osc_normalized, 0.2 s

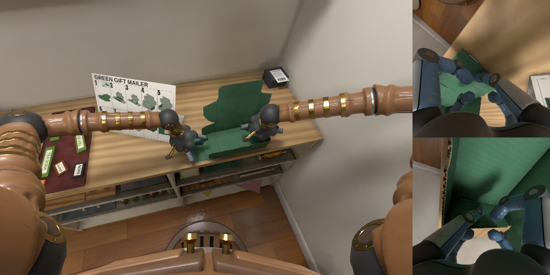R 641 -265 51, 37 -13 -92, 92 -10 39, 16, tips 0 -1 179, 35 0 133, 0 34 132, -34 -2 132. L 551 84 10, 8 -25 -96, -27 93 -26, 6, tips 0 -9 171, 34 0 132, 0 -34 133, -34 0 132. Base. Head 1 57. Camera 103 2 824, 54 1 -84, 2 -100 0

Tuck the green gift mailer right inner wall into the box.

[-0.007, 0.005, -0.033, 0.000, 0.000, 0.000, 1.00, 0.000, 0.005, -0.006, 0.000, 0.000, 0.000, 0.000, 0.000, 0.000, -0.002, 0.017, 0.001, -0.002, 0.001, 0.001, 0.000, 0.000, 0.000, 0.50, 0.000, -0.010, 0.001, 0.000, 0.000, 0.000, 0.000, 0.000, 0.000, 0.000, 0.000, 0.000, -0.001, -0.001, -0.001, 0.000, 0.000]
